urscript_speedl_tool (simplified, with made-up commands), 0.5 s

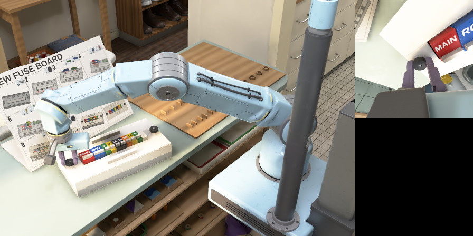R -336 870 977, 0 100 0, 99 0 11, 23. Base. Camera 948, -1 59 81, 100 1 0

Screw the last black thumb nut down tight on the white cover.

speedl(in_tool([0.018, 0.009, 0.000, -0.01, 0.00, 1.97]), a=5)
rq_move(255)
set_base([0.000, 0.000, 0.000])
